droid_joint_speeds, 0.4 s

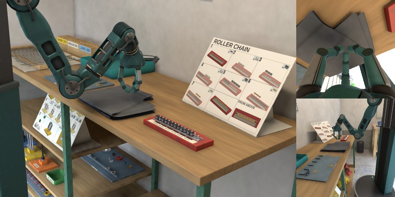R joints 42 19 121 28 -107 151, 403 -221 83, 0 0 -100, -100 -6 0, 11, tips 0 -14 152, 12 7 152, -12 7 152. Torso joints 655. Base. Camera -834 -966 551, 83 45 -33, 49 -87 3

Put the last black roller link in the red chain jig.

[-0.68, -0.03, 0.04, -0.21, 0.09, 0.21, 0.92, 0.000, 0.000, 0.000, 0.000, 0.000, 0.000, 0.000, 0.000, 0.000, 0.000, 0.000, 0.000, 0.000]
